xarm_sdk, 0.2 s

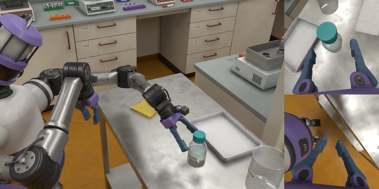R 332 96 195, 3 22 -98, 98 -19 -1, 26. L 669 210 104, 69 -5 -72, -8 -100 0, 100. Camera 801 -643 842, -29 79 -54, 94 35 0
right.set_servo_cartesian([331.7, 96.4, 194.9, -179.4, -12.6, 78.9])
right.set_gripper_position(225)
left.set_servo_cartesian([669.4, 210.4, 104.1, -179.9, -43.6, -4.8])
left.set_gripper_position(847)

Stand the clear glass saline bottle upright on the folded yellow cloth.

right.set_servo_cartesian([331.5, 96.4, 195.0, -179.4, -12.6, 78.9])
left.set_servo_cartesian([690.4, 209.7, 83.4, -180.2, -44.3, -4.5])
